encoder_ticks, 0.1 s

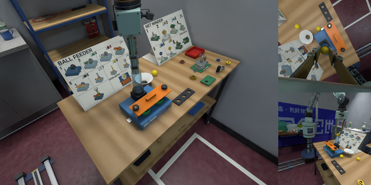R joints -11 45 93 0 42 52, 856 163 257, 0 0 -100, -65 -76 0, 38. Torso joints 255. Base. Camera 525 -275 626, 44 57 -70, 74 -67 -8
1921,2558,3102,2046,2531,2636,38,255,0,0,2048

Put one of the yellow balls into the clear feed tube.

1921,2558,3102,2046,2530,2636,54,255,0,0,2048
